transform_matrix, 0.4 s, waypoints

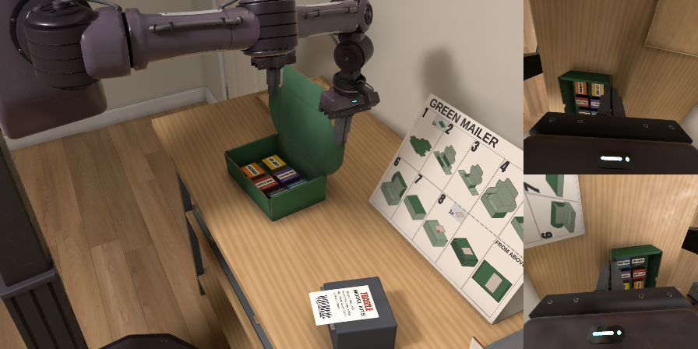R 610 -162 196, -9 5 -99, -100 2 9, 2. L 613 143 190, -9 -5 -99, 100 -2 -9, 2. Base. Camera -25 -983 860, 37 72 -59, 86 -50 -6
right matrix: -0.021 -0.995 -0.094 0.610 -0.999 0.016 0.051 -0.162 -0.049 0.095 -0.994 0.196; gripper: 0.002
left matrix: 0.011 0.995 -0.095 0.613 0.999 -0.016 -0.048 0.143 -0.049 -0.094 -0.994 0.190; gripper: 0.002
base: 0.000 0.000 0.000

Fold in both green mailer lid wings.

right matrix: -0.233 -0.972 -0.027 0.592 -0.971 0.232 0.056 -0.160 -0.048 0.039 -0.998 0.195; gripper: 0.000
left matrix: -0.204 0.978 -0.030 0.595 0.978 0.202 -0.052 0.142 -0.044 -0.040 -0.998 0.192; gripper: 0.000
